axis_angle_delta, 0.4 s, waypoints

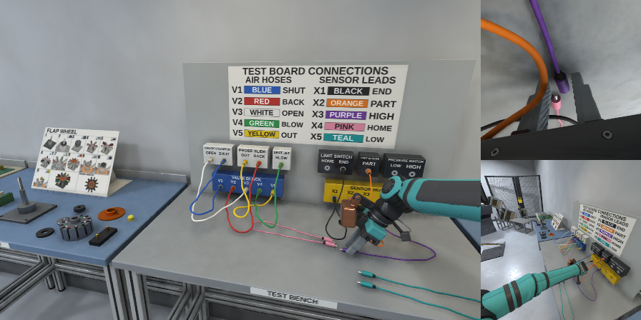R 652 247 19, 6 50 -87, -99 12 0, 26. Base. Camera -131 469 563, 94 14 -33, 14 -99 -1

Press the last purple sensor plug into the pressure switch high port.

position: 0.0 0.2 -0.4
base: 0.0 0.0 0.0
